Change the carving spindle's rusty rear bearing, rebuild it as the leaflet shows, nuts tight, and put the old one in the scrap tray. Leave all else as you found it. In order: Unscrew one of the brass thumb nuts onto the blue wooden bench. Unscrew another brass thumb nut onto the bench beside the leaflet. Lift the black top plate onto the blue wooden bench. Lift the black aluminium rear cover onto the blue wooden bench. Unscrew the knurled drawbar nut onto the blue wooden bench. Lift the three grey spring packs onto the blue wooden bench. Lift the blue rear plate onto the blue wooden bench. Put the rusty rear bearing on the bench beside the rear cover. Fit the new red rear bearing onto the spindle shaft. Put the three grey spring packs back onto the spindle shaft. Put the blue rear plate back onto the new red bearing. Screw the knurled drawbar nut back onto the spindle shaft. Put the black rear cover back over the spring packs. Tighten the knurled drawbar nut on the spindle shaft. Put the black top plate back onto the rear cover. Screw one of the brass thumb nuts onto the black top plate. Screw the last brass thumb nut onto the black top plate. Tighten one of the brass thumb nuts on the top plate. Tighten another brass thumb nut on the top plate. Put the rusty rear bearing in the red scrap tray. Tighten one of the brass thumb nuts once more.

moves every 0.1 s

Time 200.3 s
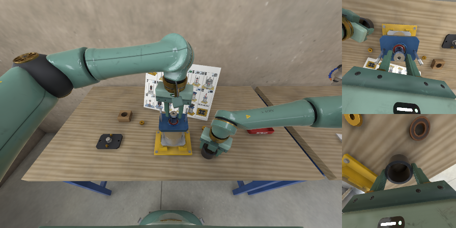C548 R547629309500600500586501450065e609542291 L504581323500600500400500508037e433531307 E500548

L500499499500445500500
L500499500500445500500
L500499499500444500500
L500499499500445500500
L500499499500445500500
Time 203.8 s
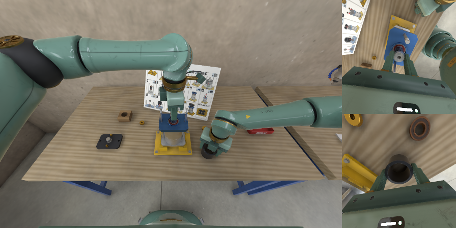C548 R547630309500600500586501450065e609543291 L504581323500600500508500400027e433526307 E500548

L501500499500556500500
L501500499499556500500
L500500499499556500500e502525502
L500500499500555500500
L501500499500556500500
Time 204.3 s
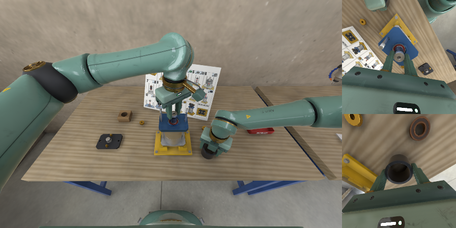C548 R547629309500600500587501450065e609542291 L504581323500600500412500452027e434537308 E500548

L501500498499556500500
L500500498499556500500
L500501498499555499500e506524498
L500501499500556499500e505518498
L500501499500556500500e502509499
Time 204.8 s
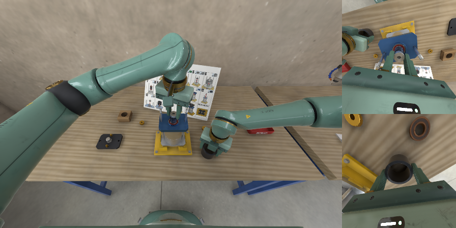C548 R547629309500600500586501450065e609542291 L504581323500600500410500543027e436547307 E500548

L500501499500555500500e500504500
L500501499500555500500e499501500
L499501499500556500500e499500500
L499501499499555500500
L499501499499552500500
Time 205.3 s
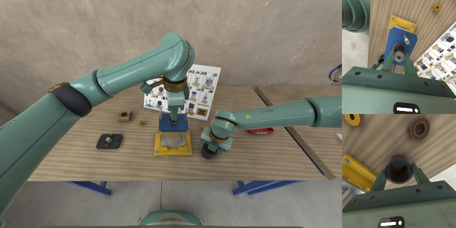C547 R547629309500600500586501450065e609542291 L504581323500600500503500600027e437549307 E500548

L500501499500533500500
hold
hold
hold
L499501499499500500510
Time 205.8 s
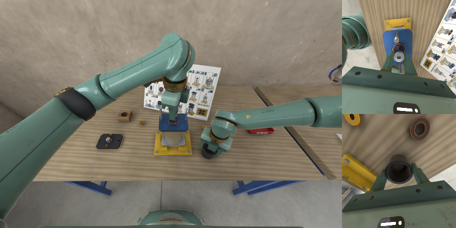C547 R547629309500600500586501450065e609542291 L504581323500600501532500595027e438552307 E500548

L499501499499496500500
L500500499500476500500
L500499499501455500500
L500499500501446500500
L500499500500444500500
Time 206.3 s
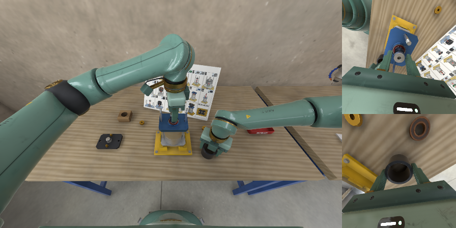C548 R547629309500600500586501450065e609542291 L504582323500600500488500599037e436546307 E500548

L500498500500444500500
L500499499500445500500
L500499499500444499500
L500499500500444499500
L500499500500444500500
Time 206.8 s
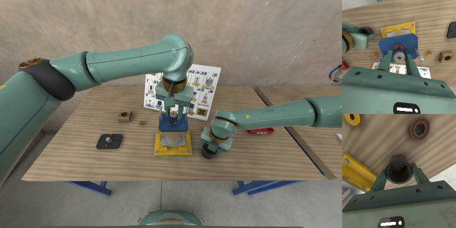C548 R547629309500600500586501450065e609542291 L504581323500600500404500529037e433533308 E500548

L500499499500445500500
L500499499500445500500
L499499499500445500500
L500499499500445500500
L500499499500445500500
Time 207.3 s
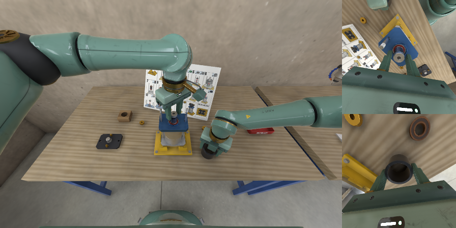C548 R547629309500600500586501450065e609542291 L504582323500600500427500432037e433521306 E500548

L500499499500445500500
L500499499500445500500
L500499500499444500500
L500499500499444500500
L500499499500444500500
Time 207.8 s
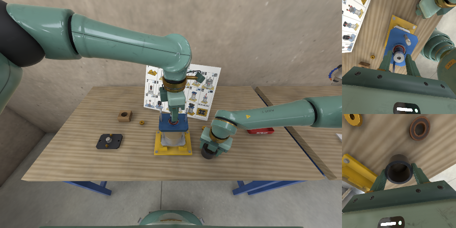C548 R547629309500600500586501450065e609542291 L504582323500600500523500403037e436510303 E500548

L500499499500445500500
L500499499500445500500
L500499500500444500500
L500499500500444500500e508486493
L500499499500445500500e504494497
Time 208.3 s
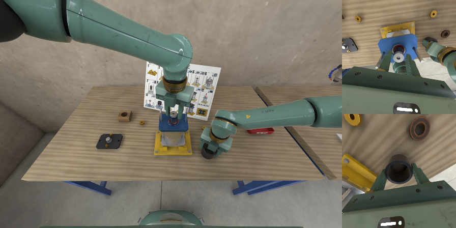C548 R547629309500600500586501450065e609542291 L504581323500600500596500471037e441500299 E500548

L499500499500445500500e499500500
L499500499500444500500e498502501
L500499499500444500500e499502501
L500499499500448500500
L500499500500467500500
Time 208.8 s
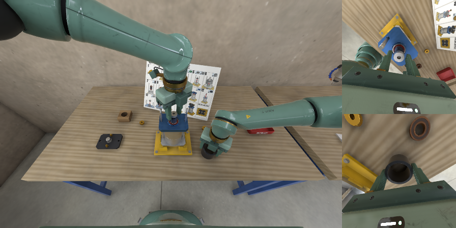C548 R547629309500600500586501450065e609542291 L504581323500600500581500559037e441499298 E500548

L500499500500488500463
L500500499
L500500499500504500500
L500500499500523500500
L500500500500544500500
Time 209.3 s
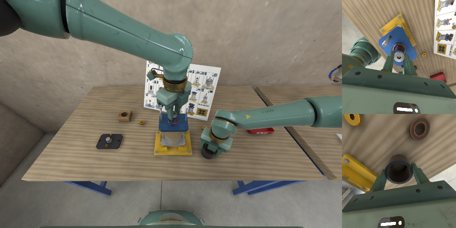C548 R546629309499600500586501450065e609542291 L504581323500600500577500564025e441500298 E500548

L500500500500555500500
L500500500500556499500
L500500500500556499500
L500500499500556500500
L500500499500556500500
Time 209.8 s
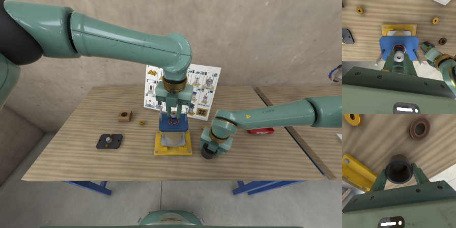C548 R547629309500600500586501450065e609542291 L504581323500600500594501466025e436511303 E500548

L500500500500556500500
L501500500500556500500
L501500499500556500500
L500500499500555499500
L500500499499555499500
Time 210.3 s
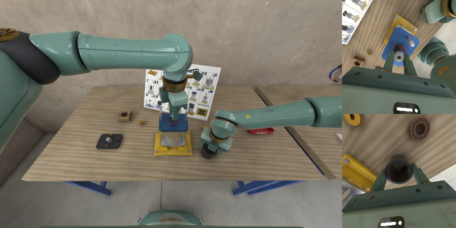C548 R547629309499600500586501450065e609542291 L504581323500600501518501402025e433523306 E500548

L501500499499556500500
L501500499500557500500
L501500499500556500500
L500501499500556500500
L500501498500556500500e503525501
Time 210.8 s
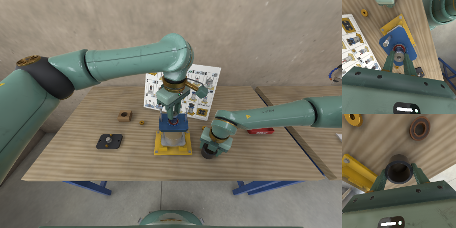C548 R547629309500600500586501450065e609542291 L504581323500600500424500435025e433534308 E500548

L500501498500556500500
L501501499499555500500
L500501499499555500500
L500501498499556500500e506524498
L500501498500556500500e505520498
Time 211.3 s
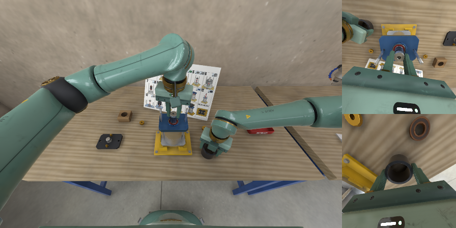C548 R547629309500600500586501450065e609542291 L504581323500600500406500533025e436546307 E500548

L500501498500556500500e502509499
L500501499499556500500e500502500
L500501499499556500500e499500500
L500501499499556500500e501501500
L499501499499556500500e500504499
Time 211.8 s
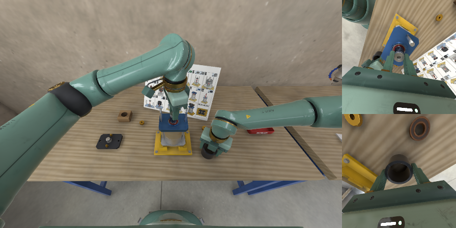C548 R547629309500600500586501450065e609542291 L504581323500600501472499596025e436548307 E500548

L499501499499552500500
L499501499499533500500
L500501499500512500500
hold
hold
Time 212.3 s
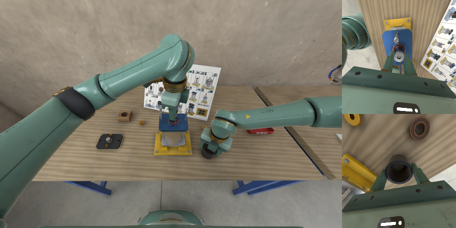C547 R547629309500600500586501450065e609543291 L504582323500600501532499595025e437551307 E500548

L500501499499499500512
L499501499500495500500
L500500499500476500500
L500499499500455500500
L500499499500446500500
